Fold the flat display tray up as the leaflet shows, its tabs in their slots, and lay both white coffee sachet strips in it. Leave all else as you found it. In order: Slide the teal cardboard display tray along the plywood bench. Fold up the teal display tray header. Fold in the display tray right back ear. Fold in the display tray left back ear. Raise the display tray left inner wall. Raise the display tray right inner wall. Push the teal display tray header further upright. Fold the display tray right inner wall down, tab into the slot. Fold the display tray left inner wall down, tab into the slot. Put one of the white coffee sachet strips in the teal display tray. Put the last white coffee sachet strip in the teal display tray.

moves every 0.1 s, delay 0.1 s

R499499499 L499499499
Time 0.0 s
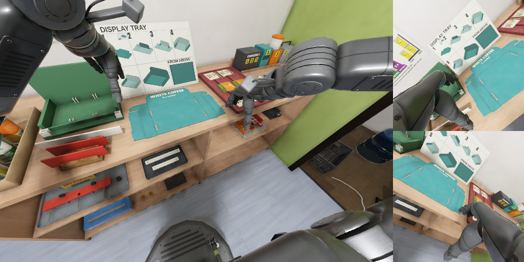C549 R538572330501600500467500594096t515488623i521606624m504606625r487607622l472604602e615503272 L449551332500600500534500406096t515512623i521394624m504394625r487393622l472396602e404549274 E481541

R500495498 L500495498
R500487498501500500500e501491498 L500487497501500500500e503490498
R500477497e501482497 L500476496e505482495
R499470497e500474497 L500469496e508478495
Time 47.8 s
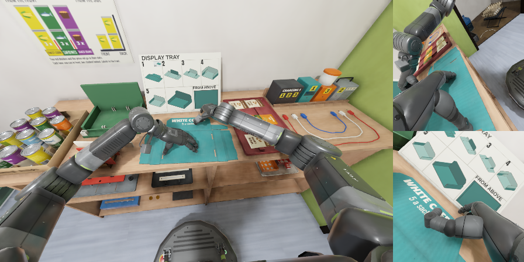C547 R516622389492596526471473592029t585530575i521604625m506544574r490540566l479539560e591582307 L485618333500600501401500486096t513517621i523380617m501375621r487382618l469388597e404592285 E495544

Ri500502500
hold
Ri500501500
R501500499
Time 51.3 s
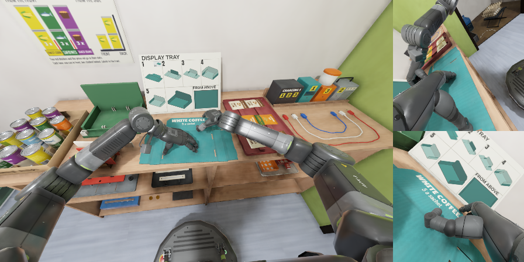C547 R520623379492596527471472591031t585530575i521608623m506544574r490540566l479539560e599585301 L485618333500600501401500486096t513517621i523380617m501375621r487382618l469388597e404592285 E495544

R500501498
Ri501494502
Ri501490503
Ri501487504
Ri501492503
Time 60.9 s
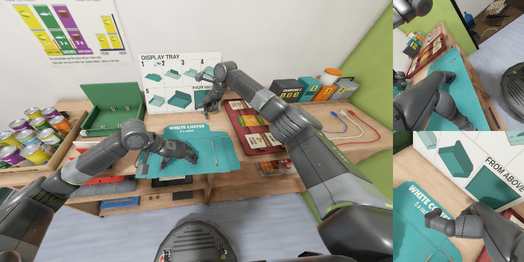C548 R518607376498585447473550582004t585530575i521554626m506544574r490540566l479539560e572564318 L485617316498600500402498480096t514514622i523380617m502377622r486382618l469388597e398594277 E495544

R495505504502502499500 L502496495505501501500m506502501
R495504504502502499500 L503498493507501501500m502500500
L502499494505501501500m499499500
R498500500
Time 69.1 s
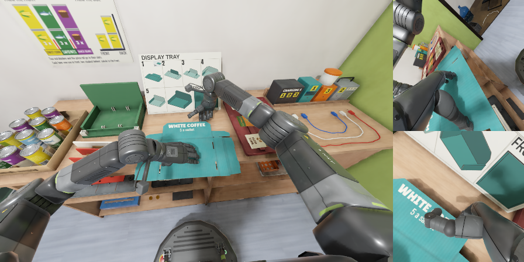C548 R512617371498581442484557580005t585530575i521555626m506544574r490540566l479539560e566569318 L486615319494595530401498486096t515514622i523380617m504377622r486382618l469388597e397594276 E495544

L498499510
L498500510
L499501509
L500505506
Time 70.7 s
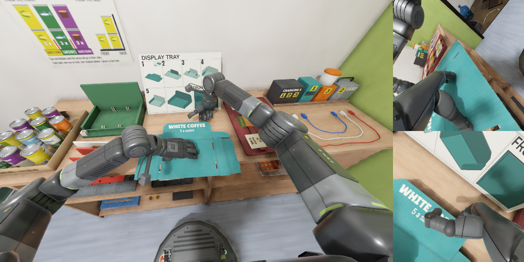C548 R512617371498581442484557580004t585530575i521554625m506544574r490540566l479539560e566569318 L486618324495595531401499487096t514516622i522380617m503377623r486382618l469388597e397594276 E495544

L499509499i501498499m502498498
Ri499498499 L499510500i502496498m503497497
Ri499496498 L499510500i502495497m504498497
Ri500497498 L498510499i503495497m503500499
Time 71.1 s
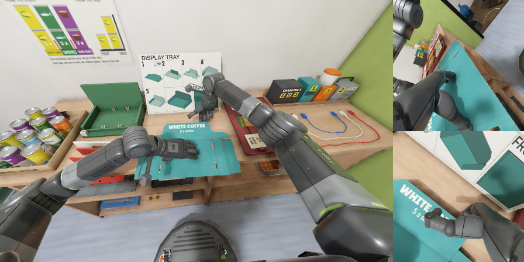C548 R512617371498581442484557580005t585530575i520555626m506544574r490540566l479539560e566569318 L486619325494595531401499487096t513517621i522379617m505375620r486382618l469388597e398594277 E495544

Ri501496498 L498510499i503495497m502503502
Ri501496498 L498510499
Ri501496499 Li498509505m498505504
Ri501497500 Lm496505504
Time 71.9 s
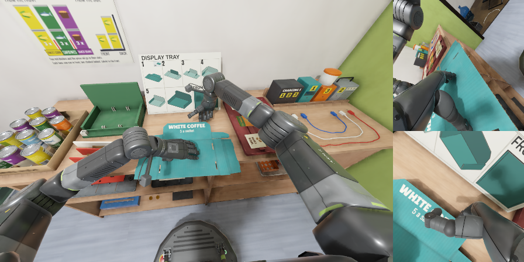C548 R512617371498581442484557580004t585530575i522553625m506544574r490540566l479539560e566569318 L486619324496595532401500488096t511519620i522381618m501376623r486382618l469388597e397595276 E495544

R501495498i498498500
R501492498i498497499
R501491497i499501500
R500489496i501504500
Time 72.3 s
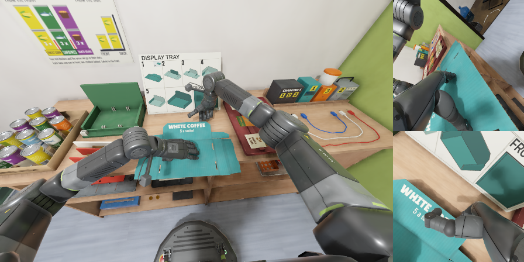C548 R512615371498581442484557580005t585530575i519556626m506544574r490540566l479539560e567568318 L486619325496595532401500488096t512519620i522381618m502376623r486382618l469388597e397595276 E495544

R501487495i503505501
R501486494i503502500
R501486493i502494498
R500486492501499500500i501487496
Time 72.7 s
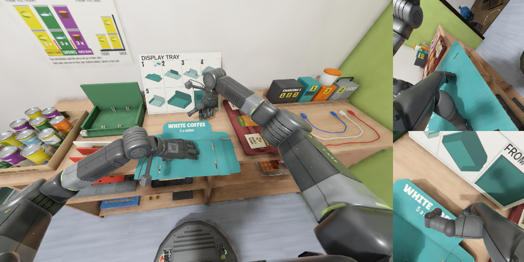C548 R512611369498581442484557580009t585530575i522564628m506544574r490540566l479539560e569567318 L486619325496595532401500488096t512519620i522381618m502376623r486382618l469388597e397595276 E495544

R500486491502499501500i500486496
R500486489503500501500i498488496
R500487487503500501500
R501488487503500501500
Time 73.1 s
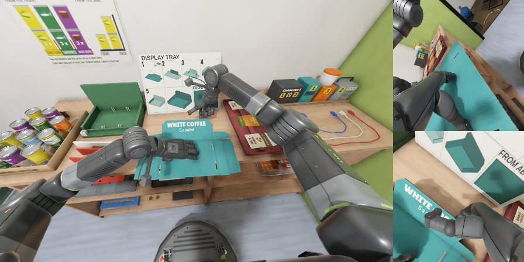C548 R513606365498583444483554582005t585530575i523556626m506544574r490540566l479539560e574567317 L486619325497595532401500488096t512519620i522381618m502376623r486382618l469388597e397595276 E495544

R501489486503500501500
R501491486503500501500
R501492484504500500500
R501493484504500500500
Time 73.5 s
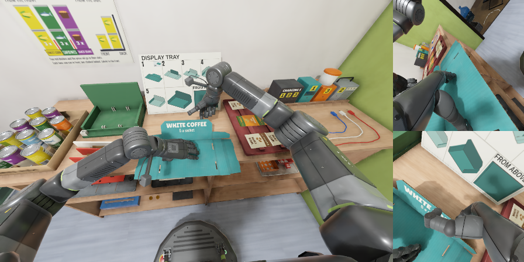C548 R513603360497586449482550585005t585530575i522555625m506544574r490540566l479539560e579568316 L486619325497595532401500488096t512519620i522381618m502376623r486382618l469388597e397595276 E495544

R501494484503500501500
R501495484503499501500 L496512501
R501496484503499501500
R501497484503500501500
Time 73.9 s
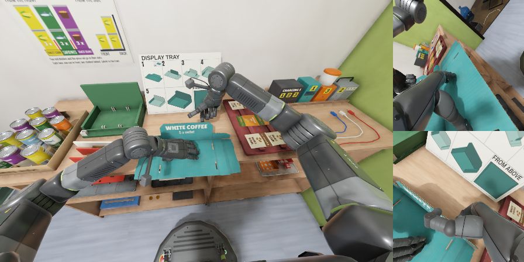C548 R513600353496589454482545588004t585530575i522555625m506544574r490540566l479539560e584569314 L486619325497595532401501488096t511519620i522381618m502377623r486382618l469388597e397595276 E495544

R501498485503500501500e512500496
R501499486
R501500487502500500500
R500501488502500500500
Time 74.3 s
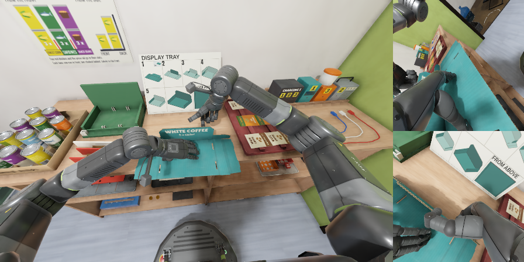C548 R514600348495590457482541589004t585530575i522555625m506544574r490540566l479539560e588570313 L486619325497595532401501488096t511520620i522381618m502377623r486382618l469388597e397595276 E495544

R500502489502500500500
R500502491502500501500
R500503493
R500502496
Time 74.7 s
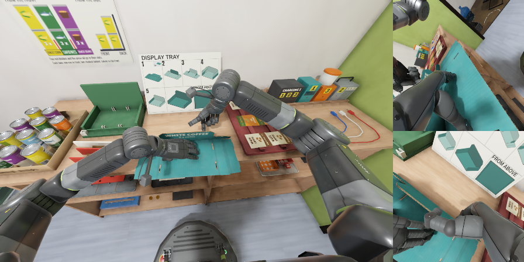C548 R514601345494592460482538591004t585530575i522554625m506544574r490540566l479539560e591571311 L486619325497595532401501488096t511519620i522381618m502377623r486382618l469388597e397595276 E495544

R499501499500499500500
R499500500
hold
hold
R500500504501500500500
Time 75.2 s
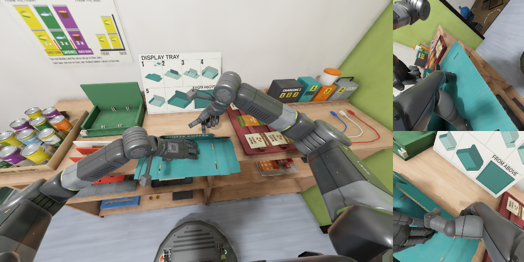C548 R514601344494592460481538591004t585530575i522553624m506544574r490540566l479539560e591571311 L486619325497595532401501488096t511520620i522381618m502377623r486382618l469388597e397595276 E495544

R500499509
R500499512502500500500
R499499512
R499499511502500500500
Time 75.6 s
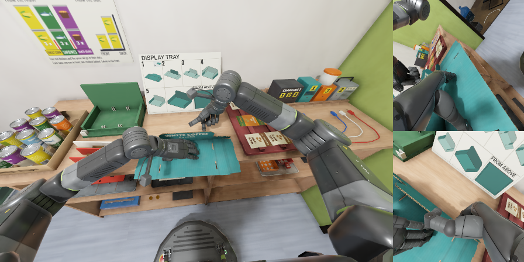C547 R514601347494592462481536591003t585530575i521551624m506544574r490540566l479539560e590571312 L486619325497595532401501488096t511519620i522381618m502377623r486382618l469388597e397595277 E495544

R500500511503500500500
R501501511504499500500
R503502511504499501500
R504503511504498501500
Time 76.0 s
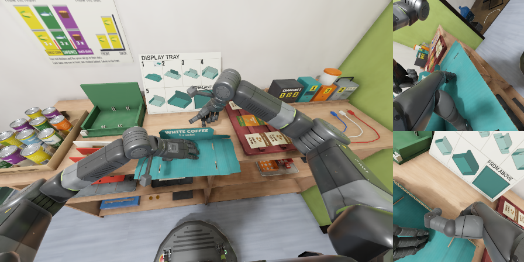C547 R515601352494594467480532593002t585530575i521550623m506544574r490540566l479539560e590571312 L486619325497595532401501488096t511519620i522381618m502377623r486382618l469388597e397595276 E495544

R505504510504498501500i500499500
R504503510505498501500
R504503510505499501500
R502501507
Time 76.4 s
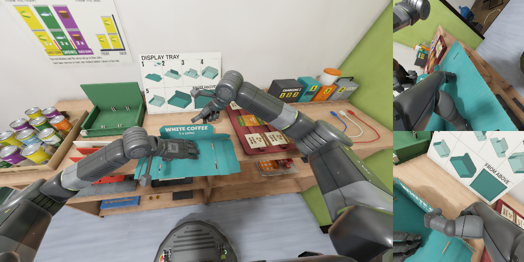C547 R516602356493596472477526594002t585530575i521550624m506544574r490540566l479539560e592572311 L486619325497595532401501488096t511519620i522381618m502377623r486382618l469388597e397595276 E495544

hold
hold
hold
hold
hold
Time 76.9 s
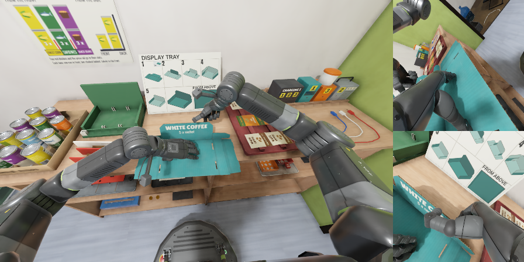C547 R517602357493596473477525594002t585530575i521550624m506544574r490540566l479539560e593572310 L486619325497595532401501488096t511519620i522381618m502377623r486382618l469388597e397595276 E495544

R499500501
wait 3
Rt511503496
Rt512499495
R499500500t514494493
Rt513492491
Rt512492490
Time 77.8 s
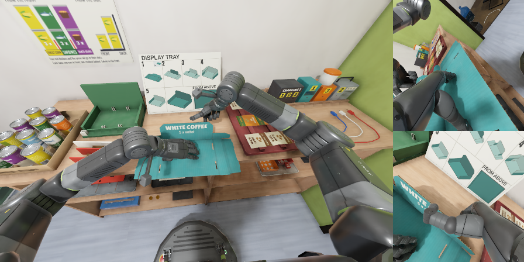C547 R516602357493596473477525594006t601526568i521550624m506544574r490540566l479539560e593572310 L486619325497595532401501488096t511519620i522381618m502377623r486382618l469388597e397595276 E495544

Rt511493489
Rt510492488
Rt508494488
Rt507497488
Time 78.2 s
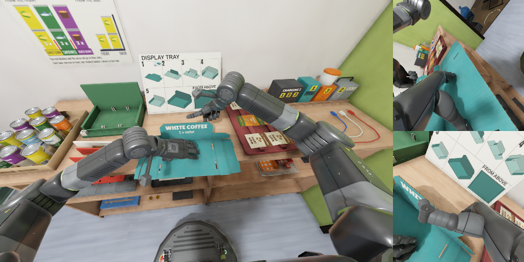C547 R516602357493596473477525594014t613518556i521550624m506544574r490540566l479539560e593572310 L486619325497595532401501488096t511519620i522381618m502377623r486382618l469388597e397595276 E495544

Rt505499489
Rt505500489
Rt503499492
Rt503497495
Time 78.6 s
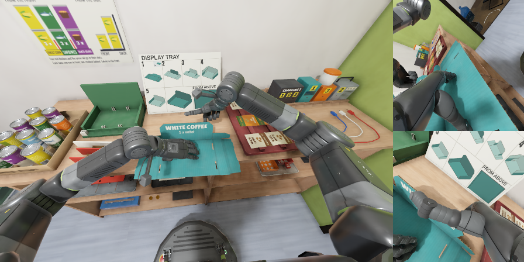C547 R516602357493596473477525594016t621516540i521550624m506544574r490540566l479539560e593572310 L486619325497595532401501488096t511519620i522381618m502377623r486382618l469388597e397595276 E495544

R500501504t502496497
R501504510499501498500t501496498
R503506514498501497500t501495497
R503508516498502497500t501495498
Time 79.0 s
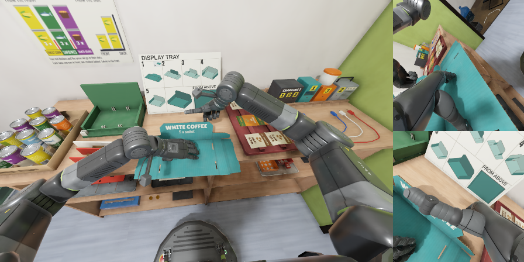C547 R517603359494596472478526594020t623512537i521550624m506544574r490540566l479539560e591571311 L486619325497595532401501488096t511519620i522381618m502377623r486382618l469388597e397595276 E495544

R506507514499502498500t500496498
R509506509500502498500t500494497
R513505505501502498500
R515506503502502498500
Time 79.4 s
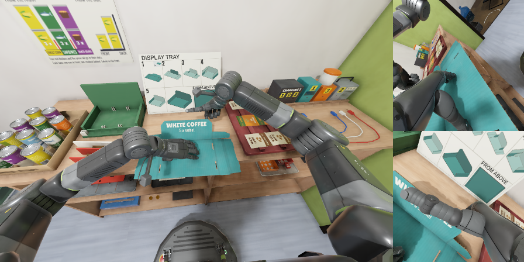C548 R521606363497596472482527594021t623510537i521549623m506544574r490540566l479539560e591572311 L486619325497595532401501488096t511519620i522381618m502377623r486382618l469388597e397595276 E495544

R516505502502502498500
R516504502502503498500
R515504501502503498500
R514505501502503498500
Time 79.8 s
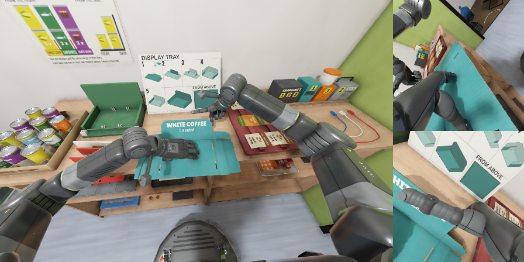C547 R527608364498597475486525596025t623506535i521549623m506544574r490540566l479539560e595572309 L486619325497595532401501488096t511519620i522381618m502377623r486382618l469388597e397595276 E495544

R514507500501502498500
R514508499501502498500e511499494
R514509497502502498500
R514508496502503497500
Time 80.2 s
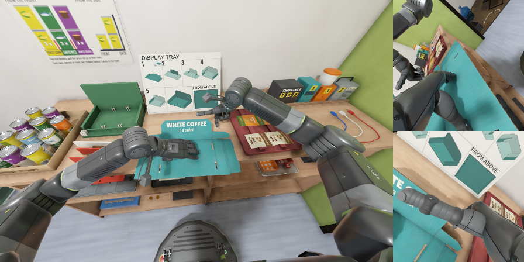C547 R532610363499597476489524597025t623506534i521549623m506544574r490540566l479539560e600572306 L486619325497595532401501488096t511519620i522381618m502377623r486382618l469388597e397595276 E495544

R514509496502503497500
R513508496501503498500
R510506497501502499500
R505503499
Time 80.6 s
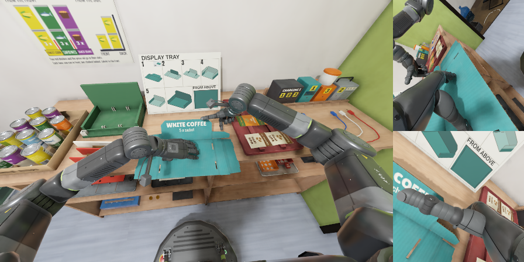C547 R538614361502598479493521598026t623506534i521549623m506544574r490540566l479539560e604573303 L486619325497595532401501488096t511519620i522381618m502377623r486382618l469388597e397595276 E495544

R501501501500500499500
hold
hold
R500504497499500500500
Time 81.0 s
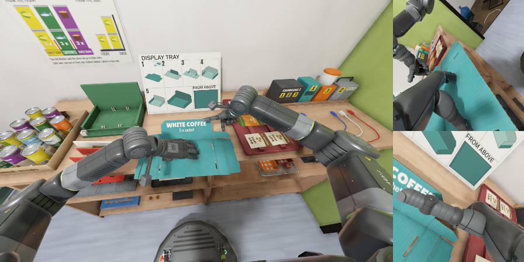C547 R538614362502598479494521598026t623506534i521549623m506544574r490540566l479539560e604573303 L486619325497595532401501488096t511519620i522381618m502377623r486382618l469388597e397595277 E495544

R502508494498500500500
R503510492497500500500
R503507491
R502501489498500500500
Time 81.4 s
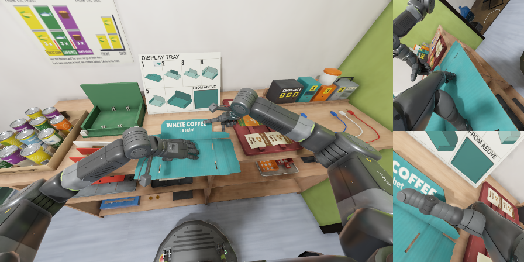C547 R539617359502597477494524597026t623505534i521549623m506544574r490540566l479539560e605575302 L486619325497595532401501488096t511519620i522381618m502377623r486382618l469388597e397595276 E495544

R501495488498500500500
R499491487498500500500
R498490487498500499500
R496491487498500499500
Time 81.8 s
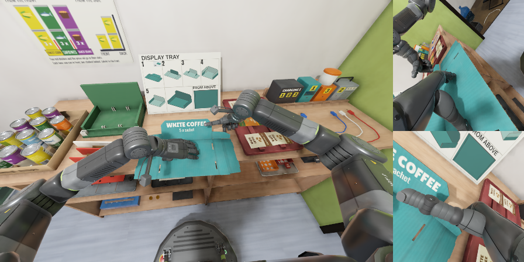C547 R540615353502597474494526596026t623505534i521550623m506544574r490540566l479539560e607574301 L486619325497595532401501488096t511519620i522381618m502377623r486382618l469388597e397595276 E495544

R494491488498500500500
R492491489498500500500
R491491490498500500500
R488492490498500500500
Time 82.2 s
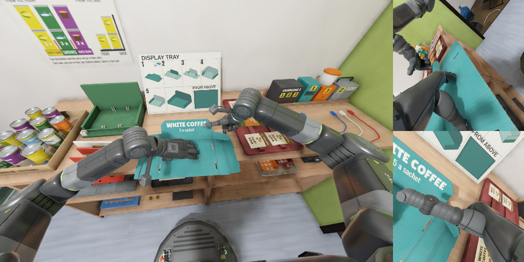C547 R538612349502596473494528596026t623505534i521550623m506544574r490540566l479539560e606573301 L486619325497595532401501488096t511519620i522381618m502377623r486382618l469388597e397595276 E495544

R487493490498500500500
R486494492498500499500
R486494493498500499500
R485495495497500500500
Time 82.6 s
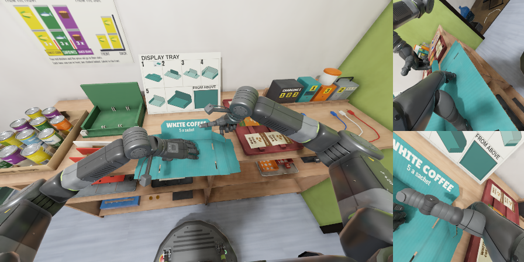C547 R533609344503595470494530595027t623505534i521550623m506544574r490540566l479539560e603573304 L486619325497595532401501488096t511519620i522381618m502377623r486382618l469388597e397595276 E495544

R484496496
R484497498e489497508
R484498498
R490499499
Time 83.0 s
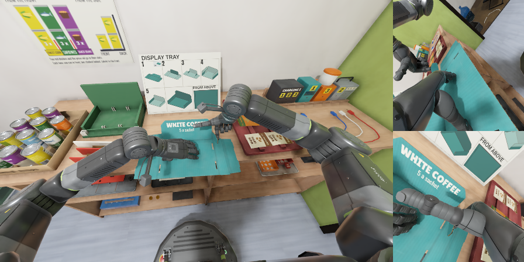C547 R527607343503595468494532595026t623505534i521549623m506544574r490540566l479539560e599572307 L486619325497595532401501488096t511519620i522381618m502377623r486382618l469388597e397595277 E495544

R495500500499500500500
hold
hold
R499500501
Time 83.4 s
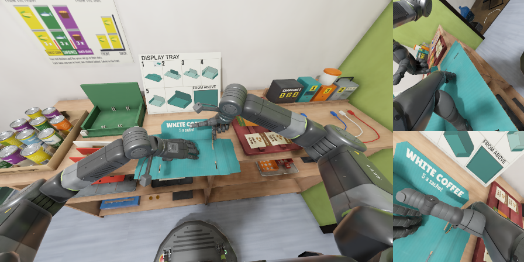C547 R526607342502595468494533594026t623505534i521549623m506544574r490540566l479539560e598572307 L486619325497595532401501488096t511519620i522381618m502377623r486382618l469388597e397595277 E495544

R497499501
R495499501501500499500
R493499501
R493500501
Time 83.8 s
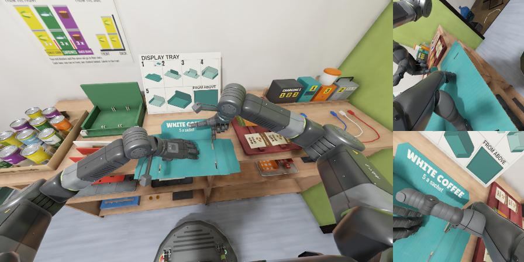C547 R524607343503595468494532595026t623505534i521549623m506544574r490540566l479539560e597572308 L486619325497595532401501488096t511519620i522381618m502377623r486382618l469388597e397595277 E495544

R492500502
R493500502501500500500
R493500502
R493501502
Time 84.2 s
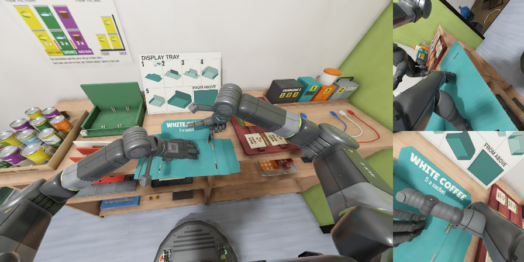C547 R522607343503595469494531595026t623505534i521549623m506544574r490540566l479539560e595572309 L486619325496595532401501488096t511519620i522381618m502377623r486382618l469388597e397595277 E495544

R493502502
R493502502
R494502502501500500500
R494502503
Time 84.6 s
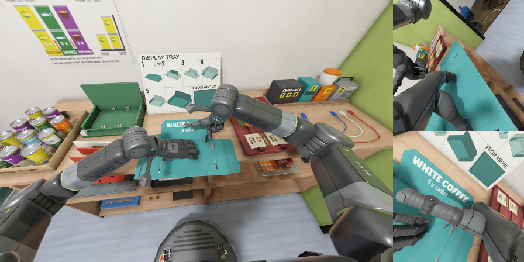C547 R519608344503595470494530595026t623505534i521549623m506544574r490540566l479539560e592573310 L486619325497595532401501488096t511519620i522381618m502377623r486382618l469388597e397595277 E495544

R494501503
R493501503
R494501503501500500500
R495502503
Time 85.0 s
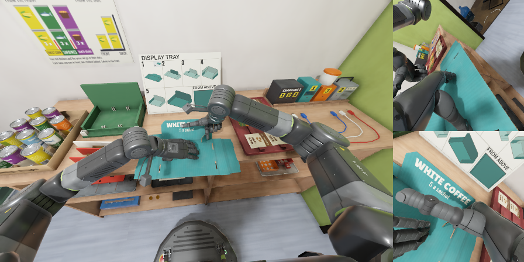C547 R517608344503596471494529595026t623505534i521549623m506544574r490540566l479539560e591573311 L486619325497595532401501488096t511519620i522381618m502377623r486382618l469388597e397595277 E495544

R495502503
R494503504
R494503504501500501500
R495503504
